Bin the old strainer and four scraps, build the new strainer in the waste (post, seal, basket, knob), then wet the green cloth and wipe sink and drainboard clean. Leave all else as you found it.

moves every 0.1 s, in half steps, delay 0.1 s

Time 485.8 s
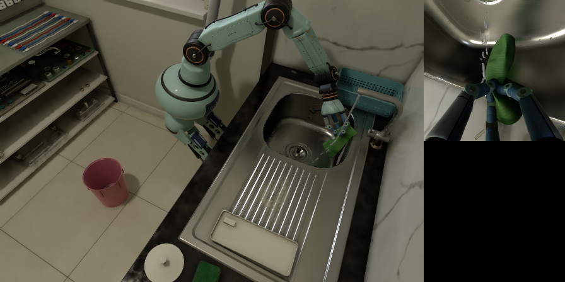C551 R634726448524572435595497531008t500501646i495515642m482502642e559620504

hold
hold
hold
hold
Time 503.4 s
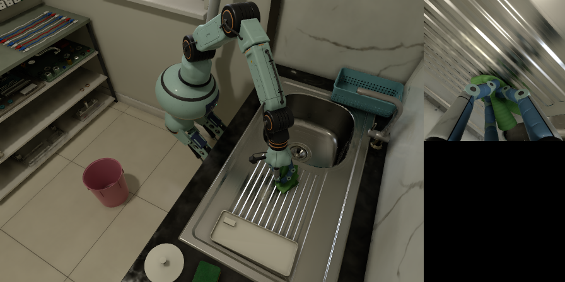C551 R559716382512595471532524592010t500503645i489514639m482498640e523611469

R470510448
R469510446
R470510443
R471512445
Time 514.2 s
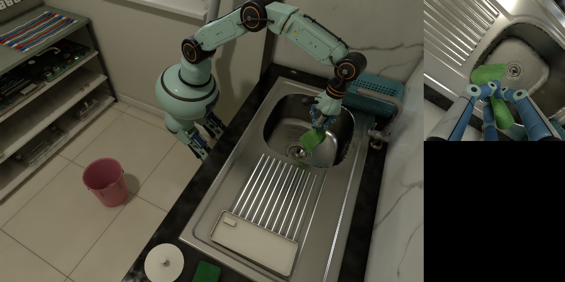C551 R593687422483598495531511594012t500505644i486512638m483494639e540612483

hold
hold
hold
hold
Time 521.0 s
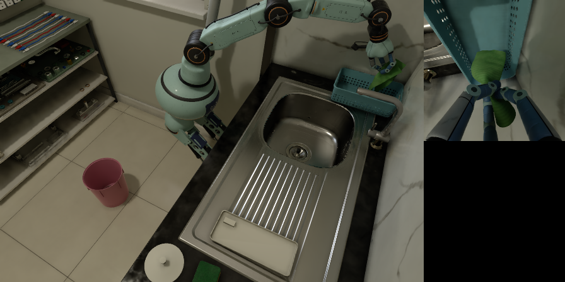C551 R674676492542591493583465542012t500505644i486513638m483494639e562622512

hold
hold
hold
hold
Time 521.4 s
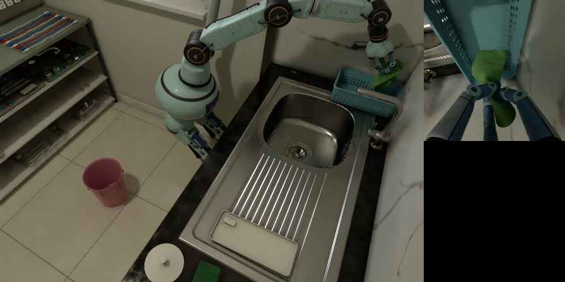C551 R674676492542591493583465542012t500505644i486513638m483494639e562622512

hold
hold
hold
hold
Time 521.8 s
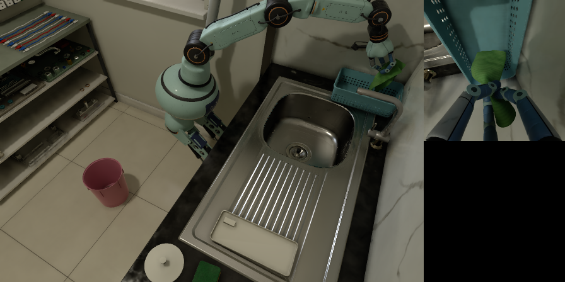C551 R674676492542591493583465542012t500505644i486513638m483494639e562622512

R503510498
R510520496
R513532494501500502500
R514538492
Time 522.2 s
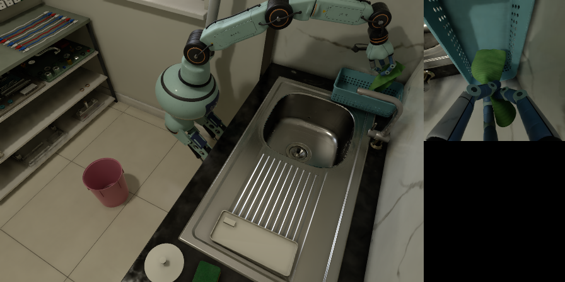C551 R675679492542591493584465542012t500505644i486513638m483494639e563624512

R514540492
R510540494499500503500
R502540496500500504500
R496538500501500506500
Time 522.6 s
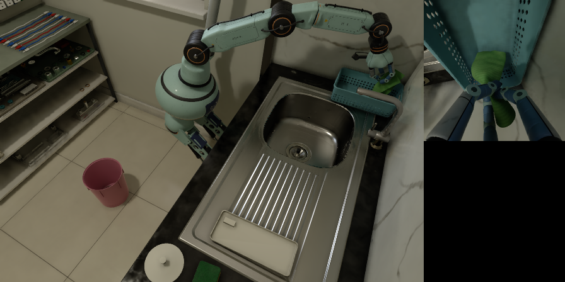C551 R678688490539592493584467543012t500505644i486513638m483494639e567631511

R489534505502500511500
R486530508501500513500
R484530512503500512500
R482528513502502511500
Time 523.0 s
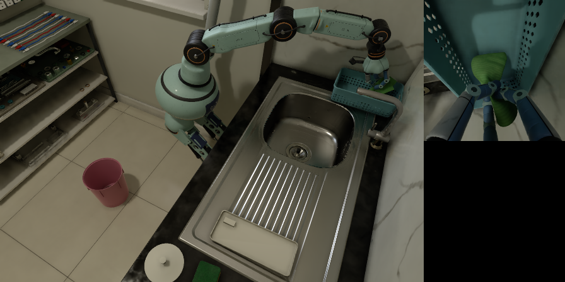C551 R675696491532595495587473542012t500505644i486513638m483494639e569636511

R481530512502502511500
R481530512503500512500
R480528513503500512500
R480528513502500511500
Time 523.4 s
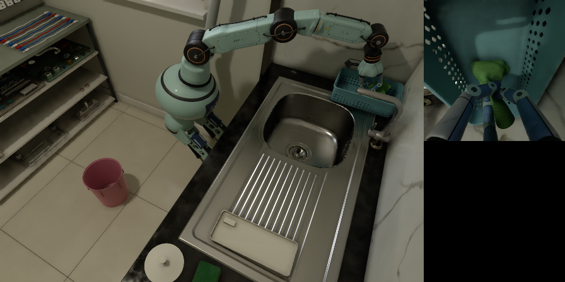C551 R670702494524597496589480541012t500505644i486513638m483494639e570637511

R478528511502500511500
R480528513503500512500
R485524509502500511500
R490516506501500506500
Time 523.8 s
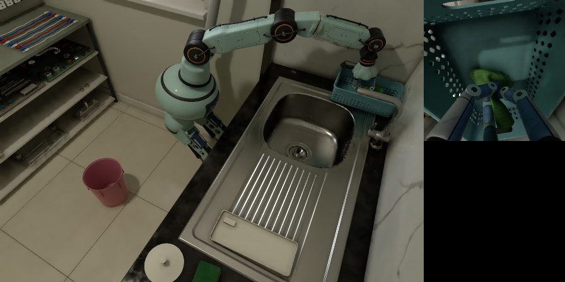C551 R666708497516599498590487541013t500506643i486512638m483494639e570638512

hold
R498502501
hold
hold
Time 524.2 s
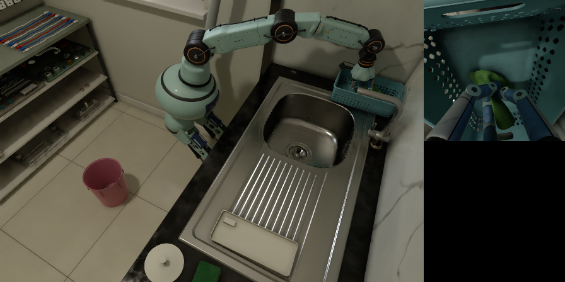C551 R665710497514599498590488541013t500506643i486512638m483494639e571639512

hold
Rt500516488i494479489m519503493
Rt500502496i504484497m511507499
Rt500473504i527498507m494517505
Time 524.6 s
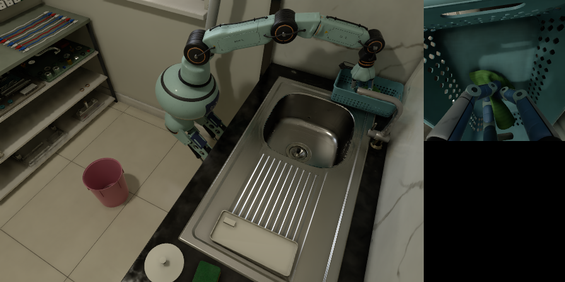C551 R665710497514599498590488541013t500506643i486512638m483494639e571639512

Rt500455505i546509509m481525507
Rt500454503i547514509m478528507
Rt500466498i535511503m481523503
Rt500479496i516505500m490513501
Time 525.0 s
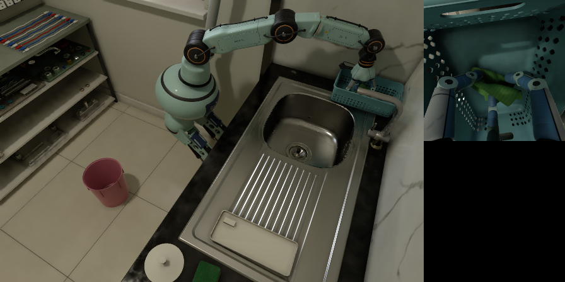C551 R665710497514599498590488541058t500462647i527520647m465517646e571639512

Rt500487497i506500500m499503500
Rt500495500i497498500m502497500
Rt500512501i486492497m513490498
Rt500525499i476486492m524485493
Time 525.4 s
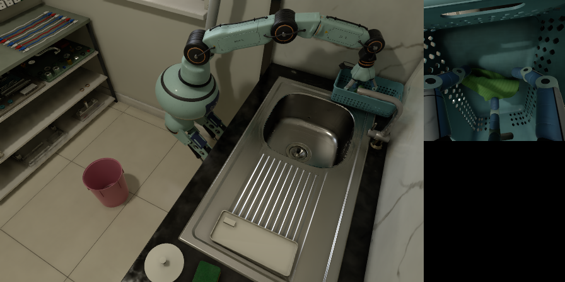C551 R665710497514599498590488541077t500447644i536521647m461523647e571639512

Rt500529495i472484488m529483489
Rt500520496i482490493m519489493
Rt500509500i494497501m505497500
Rt500501502i502501505m497502504
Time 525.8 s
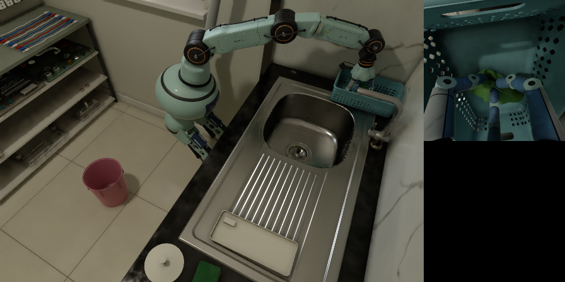C551 R665710497514599498590488541016t500476641i509505637m488507638e571639512

Rt500499503i505502506m495503505
Ri504502504m496503504
Rt500499502m497502503
Ri501501502m498501502
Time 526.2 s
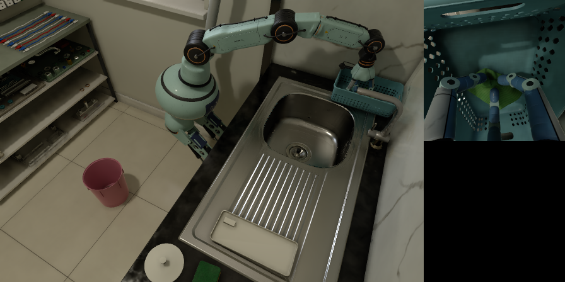C551 R665710497514599498590488541024t500476645i514508644m484510644e571639512

Ri501501501m498501501
Ri502501501m498501501
R499494498
R497486499m498501501
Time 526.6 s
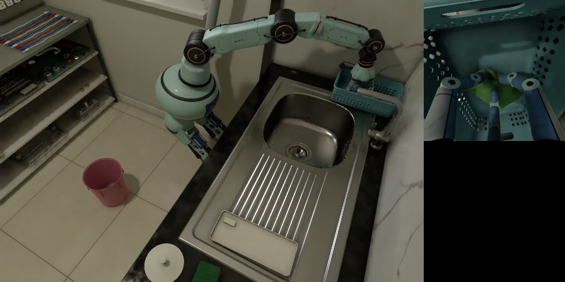C551 R665710497514599498590488541027t500475646i516509645m482511645e571639512

R497480499t500499501i501501501
R498474501499500498500
R498470501t500492501i513507501m491505501
R498468501499500498500t500483500i520512500m483510500
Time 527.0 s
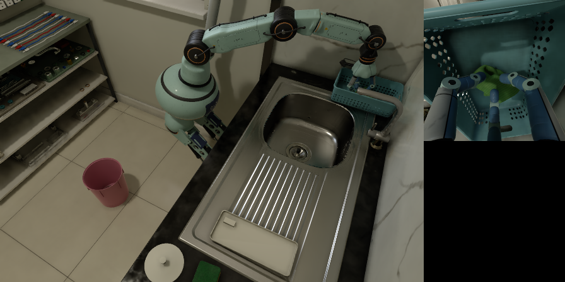C551 R664705497515599498590488541030t500474647i517510646m480512646e570637512

R496458500500500496500i518511500m484509500
R490444504499500494500
R486436504499500494500
R488436503499500494500
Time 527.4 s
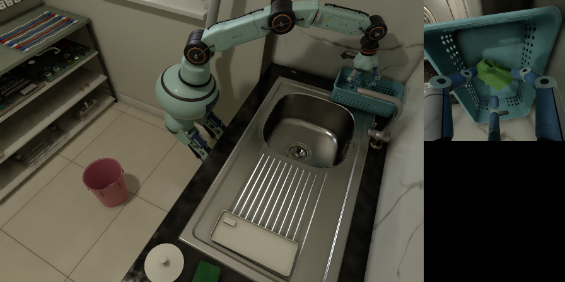C551 R663694498518598497590485541068t500457647i536521646m464521646e567629513

R490448504500500496500i501500500
R494462501500500496500
R497478499
hold
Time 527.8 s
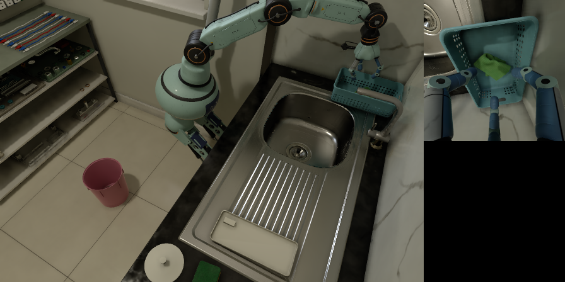C551 R661684498522597496589481541070t500457646i537521646m463521646e562621513

hold
hold
R476496496501502502500t500496500i503502500m497502500
R449490489499504503500t500495500i505503500m496503500
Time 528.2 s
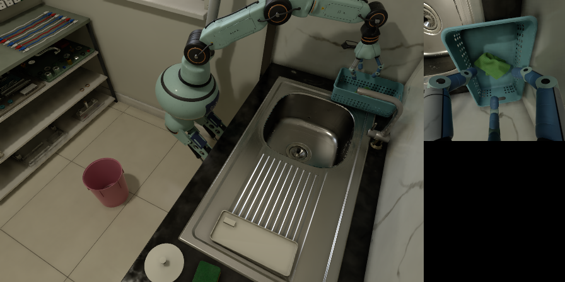C551 R661684498522598496589482541070t500457646i537521646m463522646e561621513

R422480484500506504500
R404478481501506506500
R399478477501508506500
R397480474501508506500
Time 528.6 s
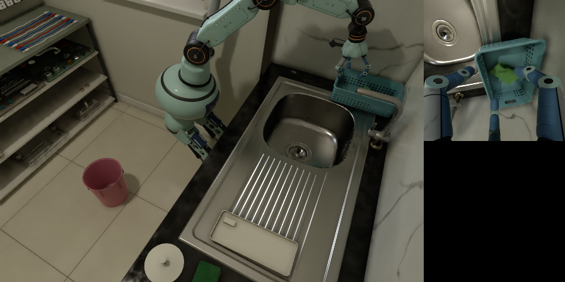C551 R643680494519598496591484537079t500452646i541524646m459524646e549606513

R398482471502508508500
R399484466502508508500
R402490459501510509500
R404494454502510508500
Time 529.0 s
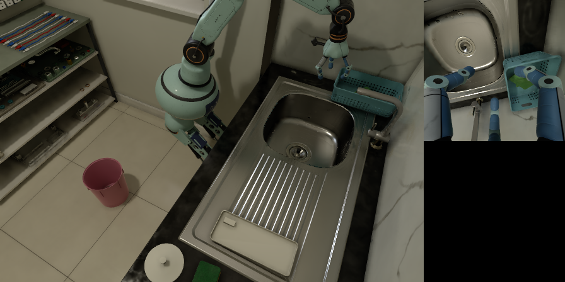C551 R620676487515599496594487531080t500452646i542524646m459524646e532593512

R404498446502510508500
R405500441501510506500
R409506439501510506500
R412510437501512506500
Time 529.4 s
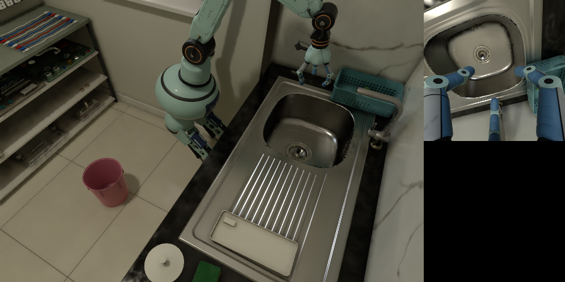C551 R599676475511599497597490523080t500452646i542524646m459524646e519586512

R414510433501512506500
R415508435501510506500
R414508436501510506500
R415510437501510506500
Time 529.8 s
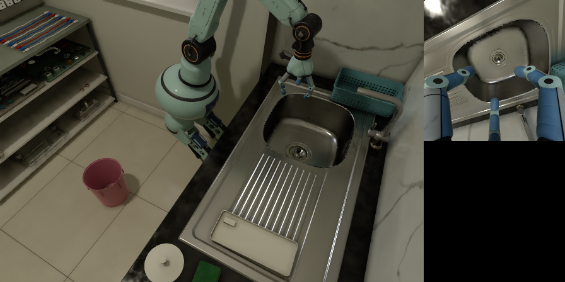C551 R579678461507600498599493515080t500452646i542524646m459524646e512584512

R414512440501510506500
R412512441501510506500
R410514445501510506500
R407516447500510507500
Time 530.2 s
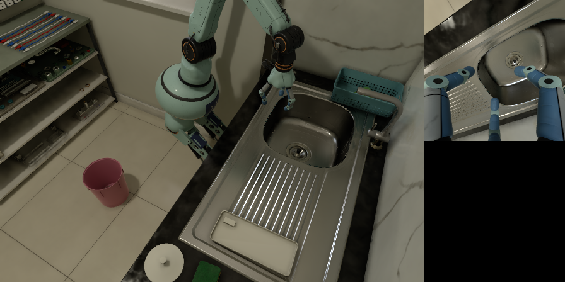C551 R560681448504600500600496507080t500452646i542524646m459524646e508583511

R404520454500512507500
R402520459500512504500
R400522463500512504500
R399524466499514503500
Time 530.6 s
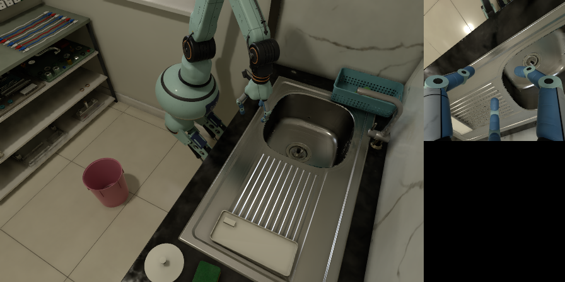C551 R538685438501600500600499499080t500452646i542524646m459524646e506583509

R399524466499514503500
R399524468499514503500
R398526471498514501500
R398528476498514501500
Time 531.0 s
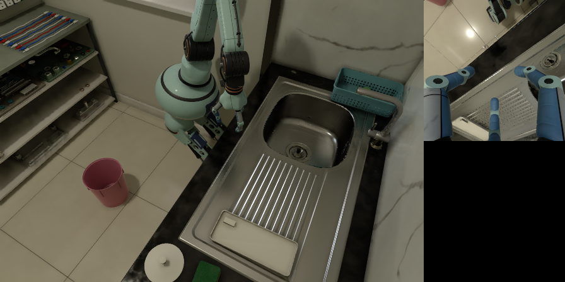C551 R516690431501600500599499488080t500452646i542524646m459524646e504583505

R395530478499516503500
R395532482499514503500
R398534487499514503500
R399536492499514503500
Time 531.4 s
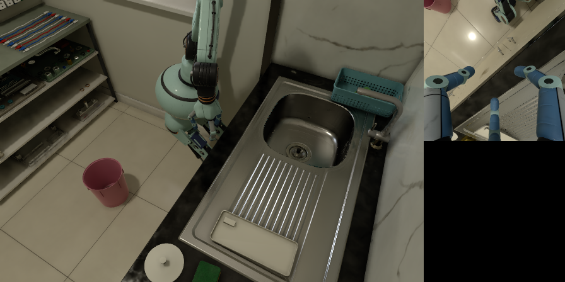C551 R493697427501600500597499477080t500452646i542524646m459524646e500584499

R399538496499514503500
R398540499501516502500
R403544503501516502500
R405550509499514503500
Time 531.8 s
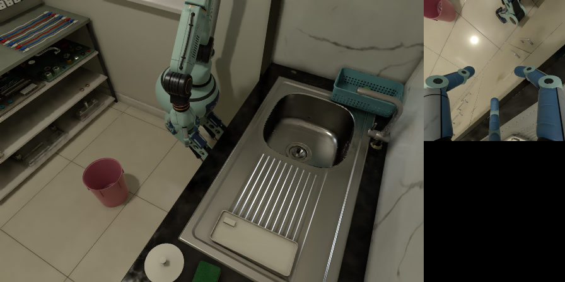C551 R471705427501600501594500466080t500452646i542524646m459524646e494587490

R409556516499514503500
R411560519498516501500
R414562525498518501500
R415564529499516503500
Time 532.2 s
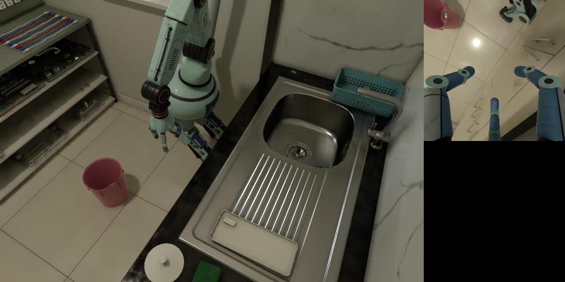C551 R451718430501600500589499455080t500452646i542524646m459524646e484591481

R418566534499516503500
R424566537501516502500
R428568539501516502500
R430570543499516503500
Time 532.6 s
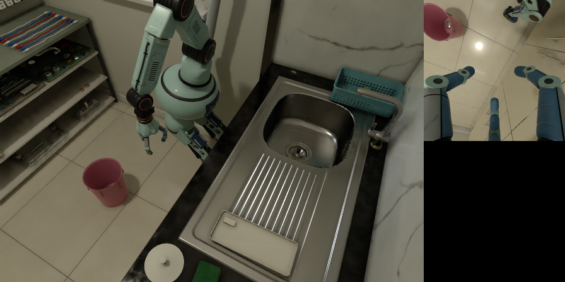C551 R433732438501600501583500445080t500452646i542524646m459524646e470597473

R429568546499516503500
R429566546501514502500
R430568547500514500500
R433570548498516501500
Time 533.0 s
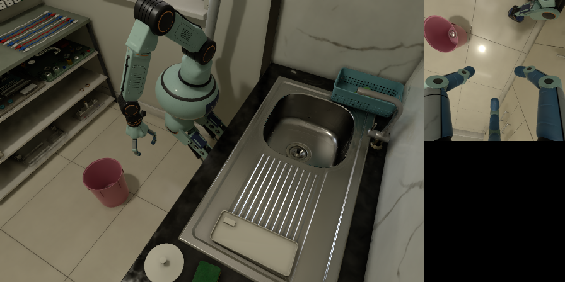C551 R418748448501600501576500435080t500452646i542524646m459524646e454606469

R433570548499516503500
R430570547501514502500
R430568547501514502500
R432568546501516502500
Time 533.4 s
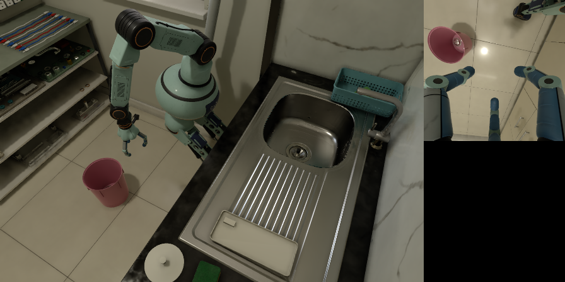C551 R402763459501600500568500427080t500452646i542524646m459524646e436619468

R433568544499516503500
R433568544499514503500
R431570545500514500500
R435568542500514500500
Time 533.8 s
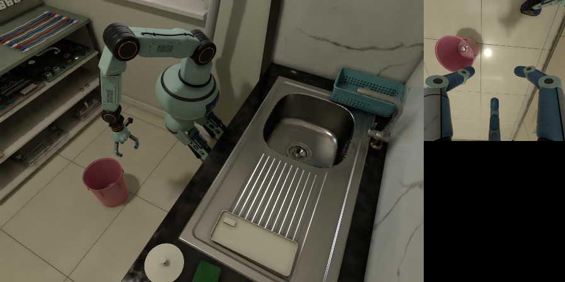C551 R387779469501600500559500420080t500452646i542524646m459524646e420633473

R448554534499512503500
R462538523499508503500
R481518512501504502500
hold
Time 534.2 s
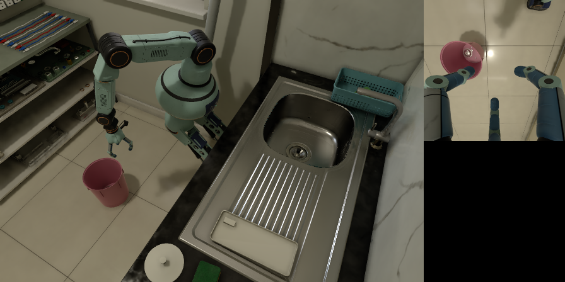C551 R377789475501600500553500415080t500452646i542524646m459524646e409645479

hold
hold
B499500500
B493500500
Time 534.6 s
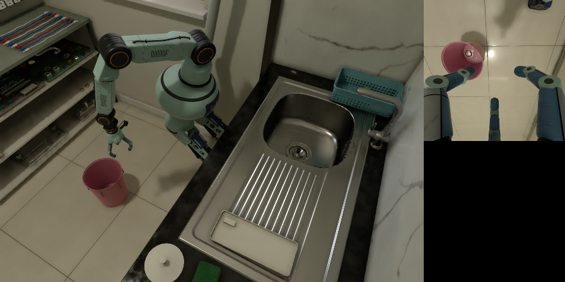C551 R377789476500600500553500415080t500452646i542524646m459524646e409646479

B482500501
B469501502
B457502503
B448502504
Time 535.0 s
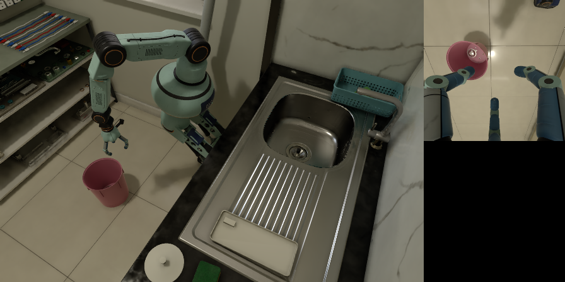C551 R369789480500600501553501415080t500452646i542524646m459524646e402646482

B443502504
B439502504
B438502505
B441501505
